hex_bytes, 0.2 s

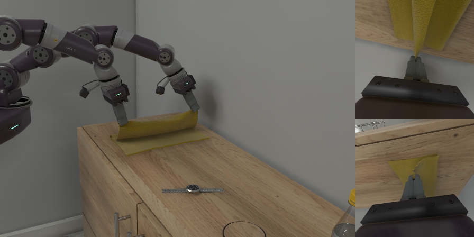R -171 432 1201, 24 96 12, -50 2 87, 4. L 74 429 1354, 50 87 5, -37 16 92, 3. Camera 1373, 1 33 94, 100 -3 0

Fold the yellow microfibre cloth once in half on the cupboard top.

82876F8827F781B7F7FFF83B7828918167F181DFFF
